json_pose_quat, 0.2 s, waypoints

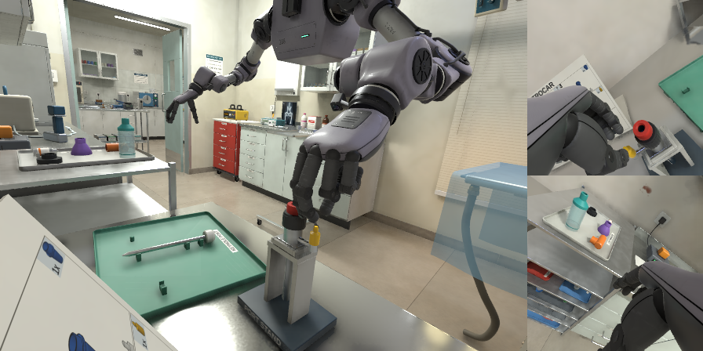R 344 -388 240, 0 0 -100, 100 0 0, 96, tips 15 -12 123, 26 105 124, 5 106 125, -16 106 122, -40 102 103. L 480 553 200, 7 0 -100, -100 -7 -7, 21, tips 15 -29 124, 22 -65 126, 5 -65 125, -11 -40 66, -27 -38 59. Base. Camera 735 779 327, -57 -78 -26, -82 57 7
{"right": {"position": [0.344, -0.388, 0.240], "rotation": [0.000, -0.707, -0.707, 0.000], "gripper": 0.096, "thumb": [0.015, -0.012, 0.123], "index": [0.026, 0.105, 0.124], "middle": [0.005, 0.106, 0.125], "ring": [-0.016, 0.106, 0.122], "little": [-0.040, 0.102, 0.103]}, "left": {"position": [0.480, 0.553, 0.200], "rotation": [0.024, -0.732, 0.681, -0.025], "gripper": 0.021, "thumb": [0.015, -0.029, 0.124], "index": [0.022, -0.065, 0.126], "middle": [0.005, -0.065, 0.125], "ring": [-0.011, -0.040, 0.066], "little": [-0.027, -0.038, 0.059]}, "base": [0.000, 0.000, 0.000]}

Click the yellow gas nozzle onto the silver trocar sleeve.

{"left": {"position": [0.480, 0.553, 0.186], "thumb": [0.015, -0.030, 0.124], "ring": [-0.012, -0.041, 0.065]}}
